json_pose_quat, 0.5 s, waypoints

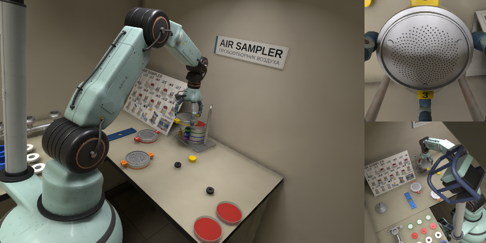R 534 6 155, 0 2 -100, 71 70 1, 111, tips 0 -64 147, 55 32 147, -55 32 147. Base. Camera -297 -462 586, 77 47 -43, 56 -82 10
{"arm": {"position": [0.534, 0.006, 0.155], "rotation": [0.005, -0.387, -0.922, -0.006], "gripper": 0.111, "thumb": [0.000, -0.064, 0.147], "index": [0.055, 0.032, 0.147], "middle": [-0.055, 0.032, 0.147]}, "base": [0.000, 0.000, 0.000]}

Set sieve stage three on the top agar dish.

{"arm": {"position": [0.567, -0.005, 0.144], "rotation": [0.002, -0.387, -0.922, -0.005], "gripper": 0.096, "thumb": [0.000, -0.048, 0.147], "index": [0.035, 0.018, 0.147], "middle": [-0.034, 0.020, 0.147]}}
